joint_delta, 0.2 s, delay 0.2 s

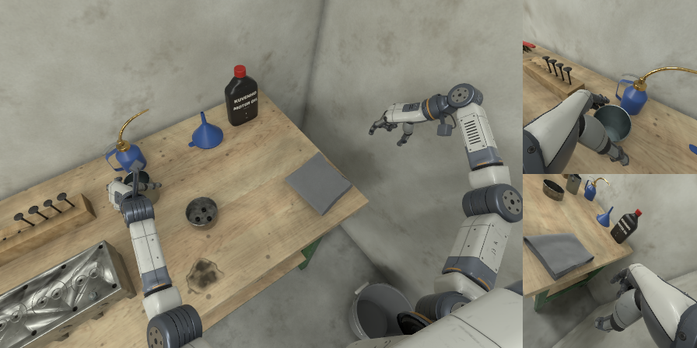R joints 95 75 -72 49 109 -84 -54, 451 -507 143, 4 2 -100, 87 49 5, 49, tips 15 3 125, 15 91 126, 6 44 74, -10 40 66, -21 39 59. L joints 73 13 -39 37 22 -49 81, 752 188 85, 53 -44 -73, -65 -76 0, 96, tips 15 12 123, 21 -106 124, 4 -106 125, -13 -107 122, -28 -104 102. Torso joints 547. Camera 202 118 790, 45 -30 -84, -55 -83 0

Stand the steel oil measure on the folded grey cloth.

R500500500500500500500501t500500500i500500500m500500500r500500500l500500500 L498499500498498503501500t500497501i500503501m500503500r500503500l500502501
